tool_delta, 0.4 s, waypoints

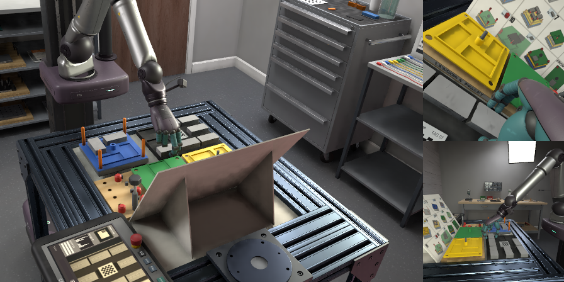R -62 768 1159, 0 100 0, 54 0 -84, 44, tips 15 17 124, 24 76 125, 6 77 126, -10 40 66, -22 39 60. Base. Camera 1643, 5 53 84, 100 -9 0

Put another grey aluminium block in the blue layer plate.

R500501501500500499489t500505500i500495500m500494500r500500500l500500500 B500500500
